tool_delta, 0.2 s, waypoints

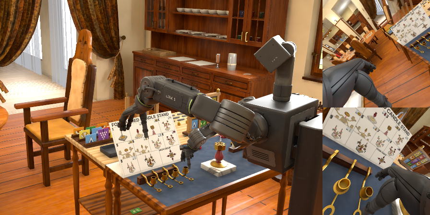R 151 819 1772, 0 100 0, -29 0 96, 77, tips 12 -6 105, 20 84 105, 5 84 105, -8 33 55, -18 33 50. L -74 443 1206, 0 100 0, 71 0 -70, 81, tips 13 10 103, 18 -89 104, 3 -90 105, -11 -90 102, -24 -88 86. Base. Camera 918, 1 28 96, 100 -3 0

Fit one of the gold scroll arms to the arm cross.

R500500502500500500501t500499500m500500500l500500500 L501500500 B500500500
